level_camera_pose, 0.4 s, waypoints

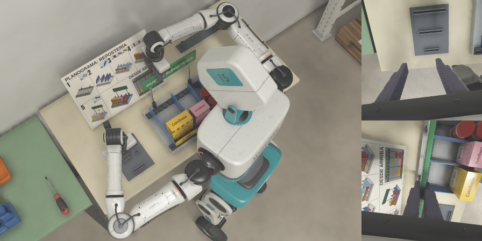R -135 1582 873, 0 100 0, 57 0 -82, 9. L -269 1659 538, 0 100 0, 78 0 62, 64. Base. Camera 1852, -3 92 39, 100 3 0
R466895468500600500557500418009 L433915384500600500578500562064 B500500500

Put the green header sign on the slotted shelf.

R466897468500600500557500418000
